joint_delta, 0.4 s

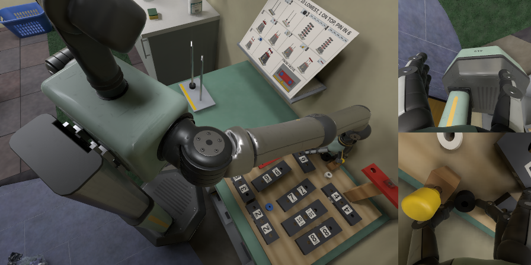R joints 80 38 -128 22 -58 32 -17, 581 -623 857, 5 -9 -100, -25 96 -10, 37, tips 0 -28 145, 23 101 131, 0 27 146, -23 100 131. L joints 1 27 -107 29 -2 7 -90, -22 363 398, -17 -12 -98, 96 -25 -13, 126, tips 0 76 145, 23 -74 147, 0 -74 147, -23 -74 147. Torso joints 787. Base. Camera -100 -318 1701, 42 28 -86, 58 -81 2

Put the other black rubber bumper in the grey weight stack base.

R499507517515499469500513t500493500i500499502m500506500r500501499 L500501500503500499500500 B500500500
